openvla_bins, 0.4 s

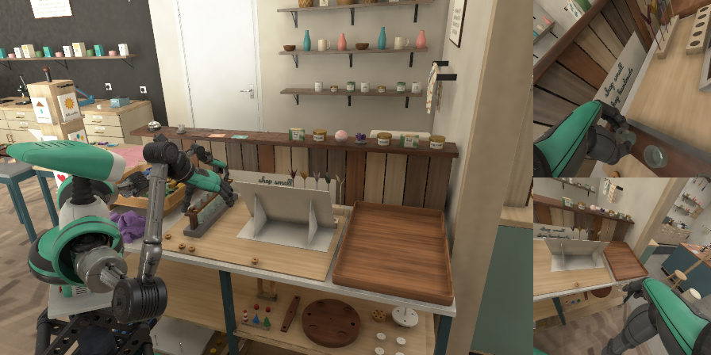R -163 70 988, -7 80 60, 90 -21 39, 96, tips 15 -12 123, 21 106 124, 4 106 125, -13 107 122, -28 104 102. L -237 17 1925, 3 91 41, -84 25 -48, 18, tips 14 -31 124, 24 -63 125, 6 -63 125, -10 -43 56, -22 -42 51. Base. Camera 924, -5 -92 -40

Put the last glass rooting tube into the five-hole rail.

128 128 128 128 128 128 255 128 128 128 128 128 128 128 128 128 128 128 128 128 128 128 128 131 130 128 128 128 7 128 133 130 128 125 129 128 125 129 128 128 128 128 128 128 128 128 128
